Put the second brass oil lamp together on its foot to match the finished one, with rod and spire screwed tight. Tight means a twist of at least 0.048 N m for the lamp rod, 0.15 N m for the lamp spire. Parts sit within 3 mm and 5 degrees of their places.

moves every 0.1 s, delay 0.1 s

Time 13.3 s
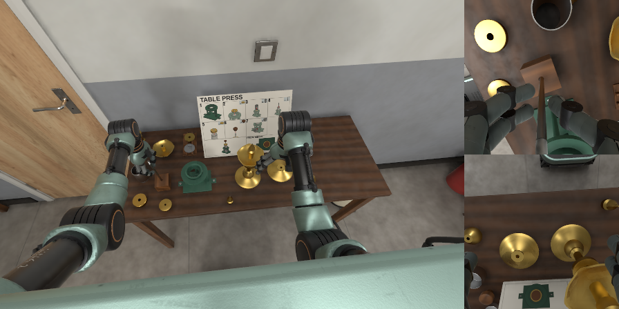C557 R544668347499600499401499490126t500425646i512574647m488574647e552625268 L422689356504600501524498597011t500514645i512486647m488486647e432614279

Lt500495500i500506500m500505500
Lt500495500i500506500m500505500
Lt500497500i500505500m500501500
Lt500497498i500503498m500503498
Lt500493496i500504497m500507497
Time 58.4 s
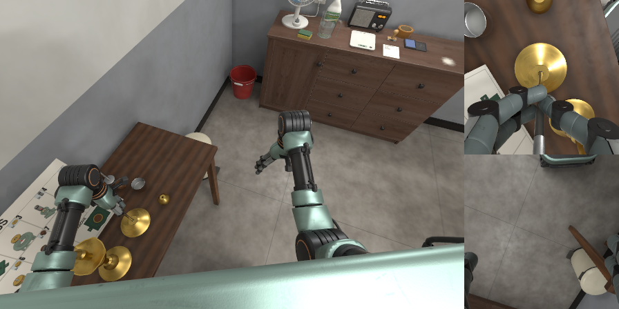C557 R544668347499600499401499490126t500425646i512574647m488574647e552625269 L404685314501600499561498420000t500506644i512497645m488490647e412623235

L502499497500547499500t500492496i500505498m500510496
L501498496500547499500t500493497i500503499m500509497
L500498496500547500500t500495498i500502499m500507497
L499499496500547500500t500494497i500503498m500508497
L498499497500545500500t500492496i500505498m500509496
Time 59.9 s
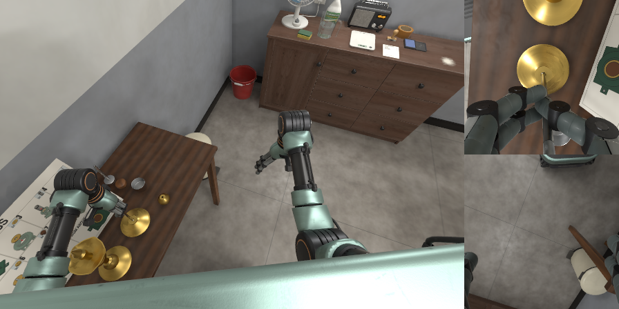C557 R544668348499600499401499490126t500425646i512574647m488574647e551625270 L402685312498600499403499526000t500502643i512496645m488495645e410622233

L498499503501546500500
L499499503500546500500
L500499503500546500500
L500499503500535500500
hold
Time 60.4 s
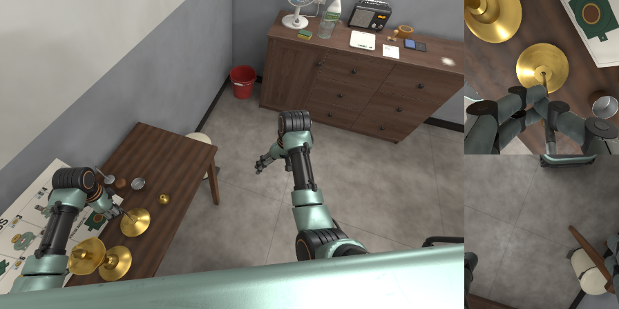C557 R544668348499600499401499490126t500425646i512574647m488574647e552625270 L402685312499600501452499588000t500501642i512496645m488496645e409622234

hold
L503498502501500500500
hold
hold
Lt500496498i500506498m500505498
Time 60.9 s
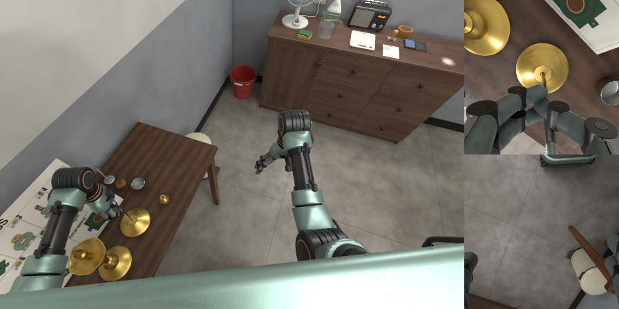C557 R544668348499600499401499490126t500425646i512574647m488574647e552625269 L401685312499600501467499594000t500501642i512496645m488496645e409622233

L503498503t500501501i500502500m500501500
L504498504t500512502i500492501m500492501
L505498505t500511503i500493501m500493502
L505498504t500515503i500490501m500490501
Lt500516502i500490501m500490501
Lt500509500m500493500
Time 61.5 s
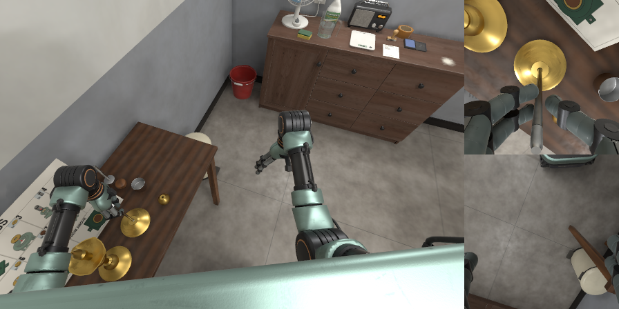C557 R544669348499600499401499490126t500425646i512574647m488574647e552625269 L402685314499600501467498594010t500514646i512487647m488487647e410622234

Lt500503500
hold
hold
Lt500499500
hold
hold
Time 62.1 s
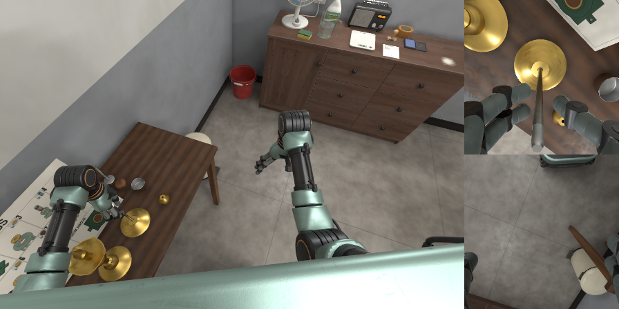C557 R544668347499600499401499490126t500425646i512574647m488574647e552625269 L402685314499600501466498594022t500520646i512481647m488481647e410622234

hold
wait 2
L500498499500498500500
L500498499501490501500
L500498499502479503500
L501497498503470504500
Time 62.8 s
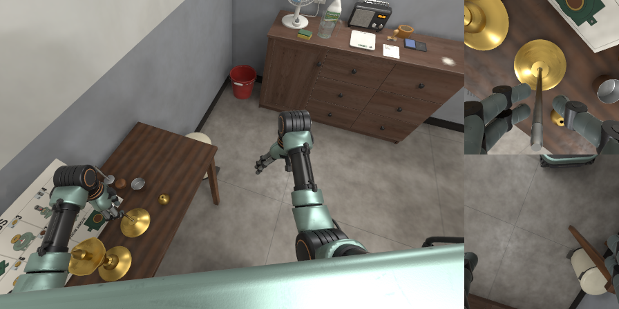C557 R544668347499600499401499490126t500425646i512574647m488574647e552625269 L402684314498600502461498592021t500520646i512481647m488481647e410622234

L502495497505464505500
L502495497507463506500
L502495497508462507500
L502495498510462507500
L503495498512463507500
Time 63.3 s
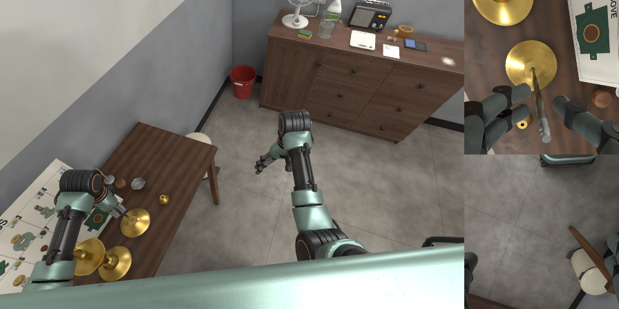C557 R544668347499600499401499490126t500425646i512574647m488574647e552625269 L402683313486599507416485553021t500520646i512481647m488481647e414624230

L503496497513464507500
L503496498515465507500
L503496497517465506500
L502496498518466506500
L502496497520466506500
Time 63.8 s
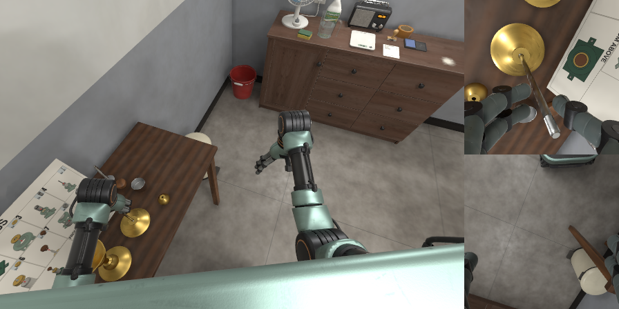C557 R544668347499600499401499490126t500425646i512574647m488574647e552625269 L402681313468593516406470487021t500520646i512481647m488481647e424627223

L502496498522468506500
L502497498523470505500
L502497498524471504500t500496500i500504500m500504500
L503497498524474504500t500494498i500505498m500504499
L503498498522478503500t500497500i500504500m500503500
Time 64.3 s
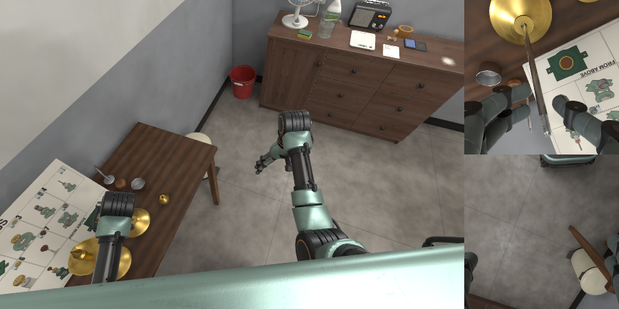C557 R544668348499600499401499490126t500425646i512574647m488574647e552625269 L402679313448581526433480428020t500519646i512482647m488482647e440628217

L502499498517484502500t500494498i500505499m500505499
L501499498512489501500t500489496i500509497m500509497
L500499499507494501500t500496500i500505500m500504500
L500499499t500504502m500503501
Li500501502m500496502
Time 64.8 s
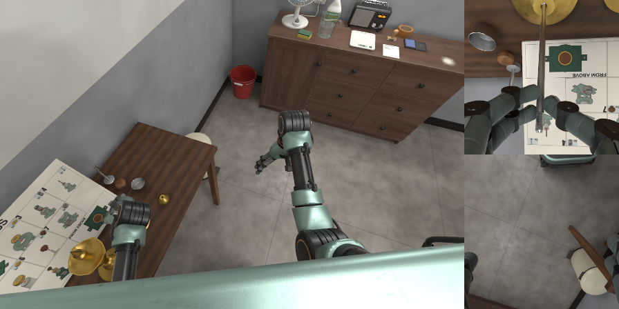C557 R544669348499600499401499490126t500425646i512574647m488574647e551625269 L402678312437572531455499411003t500510643i512490645m488490645e448627214

Li500503501
Li500504500m500497500
Lt500494498i500504498m500505498
hold
Lm500506499
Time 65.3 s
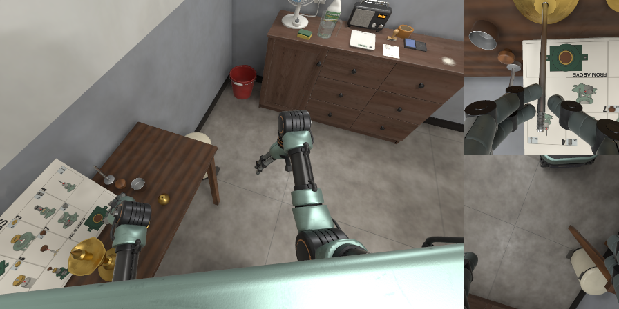C557 R544669348499600499401499490126t500425646i512574647m488574647e551625269 L402678313437571532455500411007t500514645i512493647m488487646e448627214

hold
Lt500496498i500504498m500503499
Lt500495498i500505498m500504498
L499499499t500494498m500505498
Lt500493498i500506498
Lt500493497i500507497m500505498
Lt500492497i500508497m500506498
Lt500491496i500509496m500507497
L499500499500503500500i500510496m500508497
L499500498500509500500t500490496m500509497
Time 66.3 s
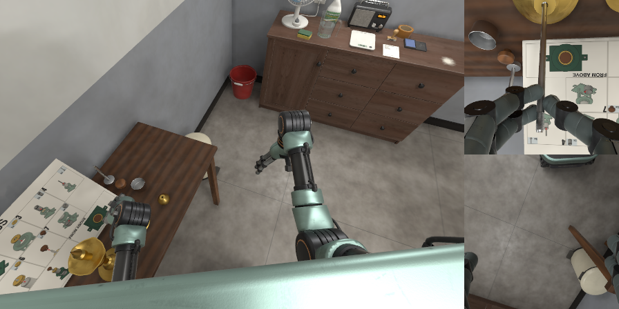C557 R544669348499600499401499490126t500425646i512574647m488574647e551625269 L402678312437571531455500411000t500510644i512493646m488492646e448627214

L499500497500513500500t500489495i500511495m500509496
L499500497500515500500t500488494i500512495m500509496
L499500498500515500500t500487494i500513494m500510495
L499500498500515500500i500514494m500511495
L499500498500513500500t500486493i500515493
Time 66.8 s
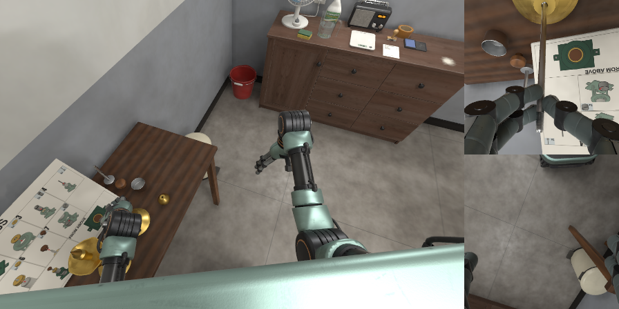C557 R544668348499600499401499490126t500425646i512574647m488574647e552625269 L402678313445571544437500422000t500509644i512493646m488493646e441625207

L499500498500509500500m500512494
L499500499500506500500t500485493i500516492m500513494
L500500499500505500500
L500500499500505500500t500484492i500518491m500514493
L499500499500505501500
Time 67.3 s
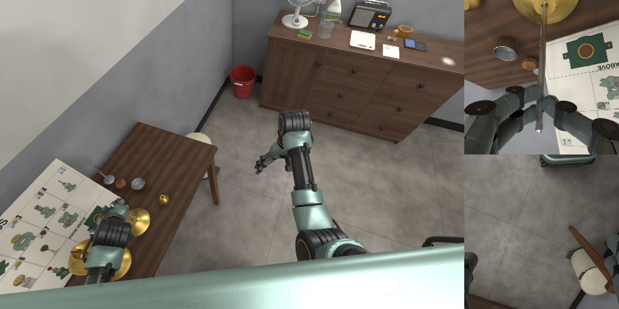C557 R544669348499600499401499490126t500425646i512574647m488574647e551625269 L402678313453571552426500433000t500509644i512493646m488493646e434623202

L499500499500507501500t500483491i500519490m500515492
L498500499500511500500
L498500499500514500500t500481490i500520489m500516491
L500499499500498500500
Lt500480489i500522488m500517491
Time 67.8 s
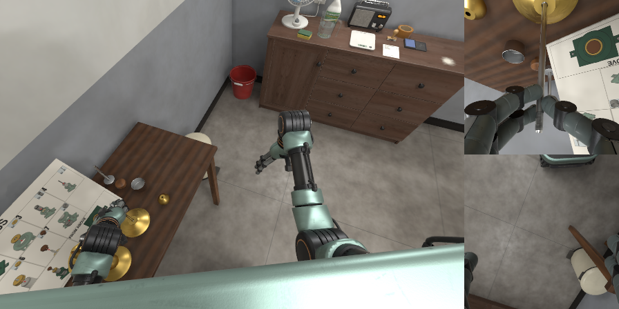C557 R543669348499600499401499490126t500425646i512574647m488574647e551625269 L402678313460571558418500443000t500508644i512493646m488494646e425620199

hold
hold
hold
L500499499500505500500
L499499500500511501500
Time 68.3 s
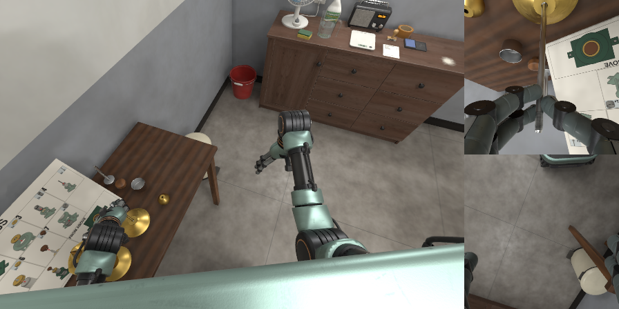C557 R544668348499600499401499490126t500425646i512574647m488574647e552625269 L402678312458571556420500440000t500508643i512493646m488493646e429621200

L499499499500513501500
L499499499500513500500
L499499499500510500500
L501499499500497500500
Lt500482490i500524487m500518490
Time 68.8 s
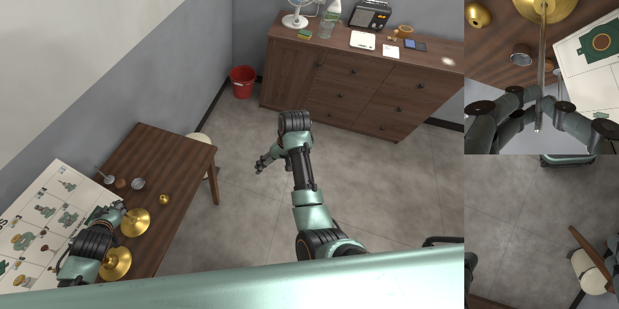C557 R544668348499600499401499490126t500425646i512574647m488574647e552625269 L402678313470571563410500456000t500507643i512492647m488494646e418617197

L502499500500497501500
hold
hold
Lt500483492i500520491m500514492
Lt500495500i500510496m500504498
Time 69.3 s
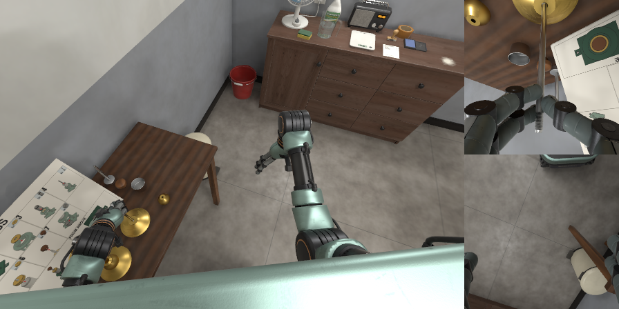C557 R544668348499600499401499490126t500425646i512574647m488574647e552625269 L402678313466571561413500452000t500508643i512493647m488494646e421618198

Lt500521508i500486504m500482506
Lt500546507i500448504m500447505
Lt500558502i500438501m500445503
Lt500546496m500459498
Lt500527493i500474494m500474494
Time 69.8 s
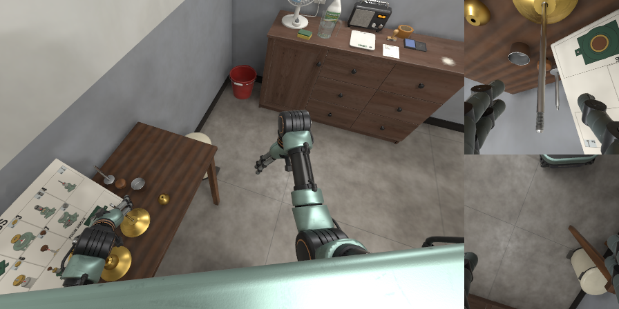C557 R544669348499600499401499490126t500425646i512574647m488574647e552625269 L402678313466571561412500452094t500556651i512444652m488446652e421618198

Li500488496m500484495
Lt500506498
L501497498t500497499i500503499m500501498
L500490498t500488500i500511500m500511500
L500481500i500511500m500511500
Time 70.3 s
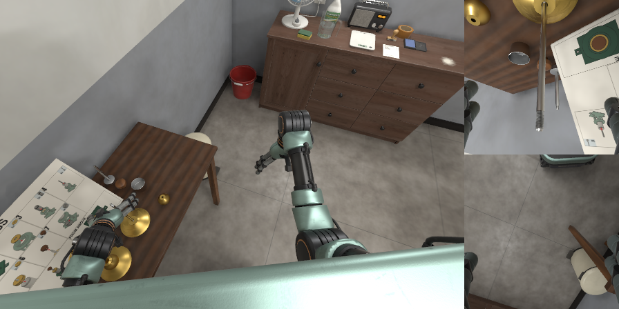C557 R544668348499600499401499490126t500425646i512574647m488574647e552625269 L402677312466571561412500452125t500572646i512430647m488430647e421618198

L500473504499500500500t500489499i500511499m500511499
L500473512497501499500t500493499i500510499m500510499
L501491530493503497500t500494500i500511500m500511500
L503514544488504495500t500495500i500512500m500512500
L511530545484506493500t500494500i500513496m500512497
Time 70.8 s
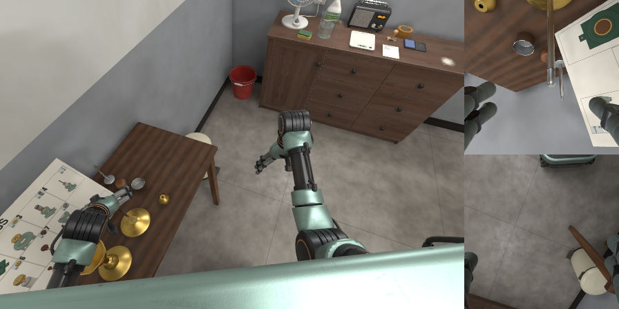C557 R544668348499600499401499490126t500425646i512574647m488574647e552625270 L402670321470576557411499454092t500557646i512448647m488448647e416619204

L519537537483507493500t500492500i500512492m500512493
L525542525484507493500t500491500i500506494m500506495
L528544516485506495500t500491498i500503496m500504495
L530545510488504496500t500491494
L532546509491503497500t500497498i500502499m500502499
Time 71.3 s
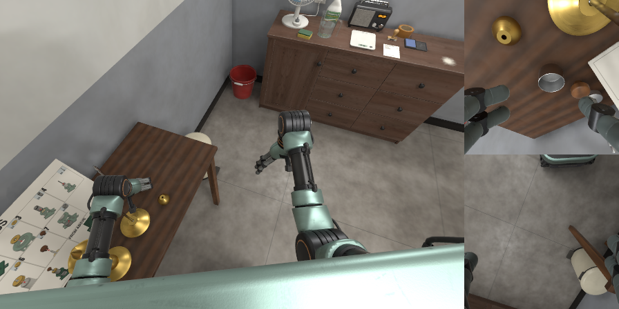C557 R544668347499600499401499490126t500425646i512574647m488574647e552625269 L413692335484592536407497465066t500545645i512462639m488462640e429628232

L529543507493503498500t500492501i500507498m500507498
L525536505495502499500t500497496i500499500m500499500
L518525503497501499500t500494498i500502500m500503500
L511515501t500502496i500496501m500496501
L505506500t500502497m500498500
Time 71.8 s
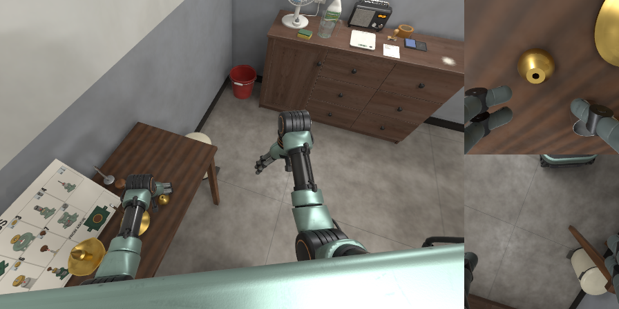C557 R544669347499600499401499490126t500425646i512574647m488574647e551625268 L426710338488596527405497468055t500537640i512465639m488465639e440628246

Lm500497500
L500499499
hold
L500501499t500499500
L500509499t500496500i500502500m500502500
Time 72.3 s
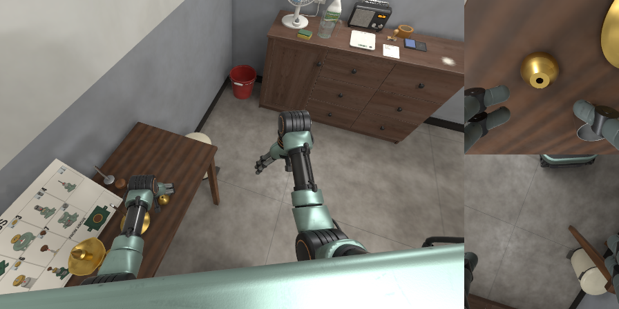C557 R544668347499600499401499490126t500425646i512574647m488574647e552625269 L426712339488596527405497468060t500539637i512462639m488462639e441628247

L500518499t500498497i500502496m500502496
L500524499t500497500i500502500m500502500
L500524500t500494498i500505499m500505499
L501521500500500499500t500499496i500502496m500502496
L501517499t500497499i500504498m500504498
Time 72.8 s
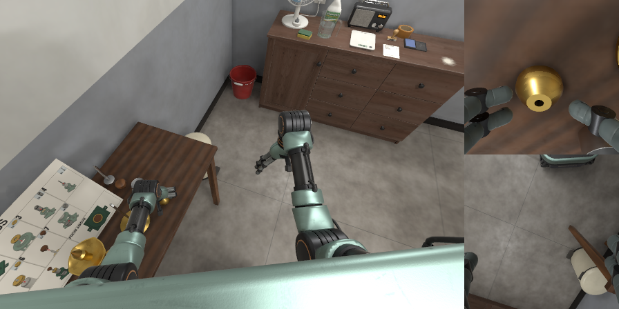C557 R544668347499600499401499490126t500425646i512574647m488574647e552625269 L426722339488596527405497468050t500533636i512466638m488466638e440627252

L501512498t500504501i500499497m500499497
L501508498t500500501i500499500m500499500
Lt500495498i500504499m500504498
Lt500488495i500507498m500509497
Lt500502498i500496500m500499499
